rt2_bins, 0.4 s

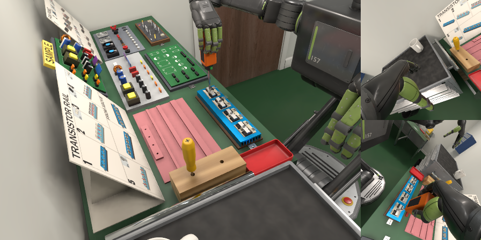R 381 -231 1021, 7 0 -100, 10 99 1, 35, tips 18 20 125, 21 70 126, 3 70 126, -13 70 122, -27 64 109. L 458 288 1124, 0 0 -100, -100 0 0, 96, tips 15 12 123, 21 -106 124, 4 -106 125, -13 -107 122, -28 -104 102. Base. Camera 814 425 1431, -30 -67 -68, -87 49 -10

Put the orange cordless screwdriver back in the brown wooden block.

0 128 129 120 128 128 128 201 128 128 128 128 128 128 128 128 128 128 128 128 128 128 128 127 128 128 128 128 128 0 128 128 128 128 128 128 128 128 128 128 128 128 128 128 128 128 128 128
